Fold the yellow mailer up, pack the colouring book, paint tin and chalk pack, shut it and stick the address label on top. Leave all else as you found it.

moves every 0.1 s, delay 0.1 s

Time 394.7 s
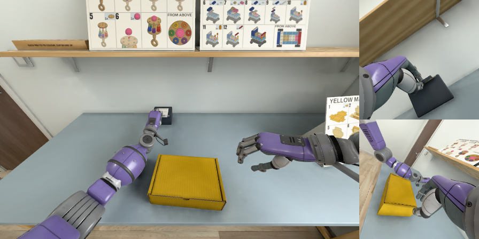C535 R550575302470594517419466547026t515526624i521567625m504568625r487568622e627535224 L472598396508550586496586450000t516456621i521443624m504442624r488443622e438589274 E500536

Lm500502500
Li500507498r500503499
Lt501492498
Lt501492497
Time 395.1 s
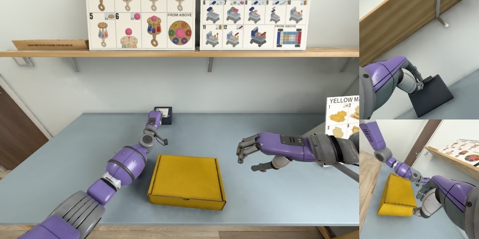C535 R550575302470594517419466547026t515526624i521567625m504568625r487568622e627535224 L472598396508550586496586450000t516457622i521444624m504443624r487444622e438589274 E500536

Lt501491497i499508498
Li499508497m500502499
Lt500491496
L500498500t501490496i500508497
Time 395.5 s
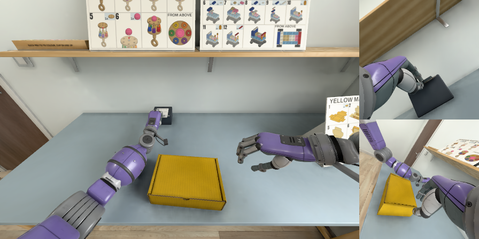C535 R550575302470594517419466547026t515526624i521567625m504568625r487568622e627535224 L472598396508550586496587450000t516457622i521444625m504443624r487445622e438589274 E500536

L500494498
L500489495
L500485491i499509497r500502499
L500481488m501502500
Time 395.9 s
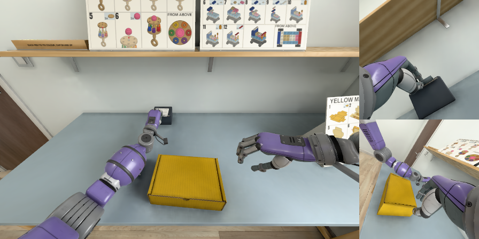C536 R550575302470594517419466547026t515526624i521567625m504568625r487568622e627535224 L472596395508550586496586450000t516456622i521445624m504443624r487446621e437590273 E500536

L500477485501500500500
L500474479m500503499
L500473473
L500471468
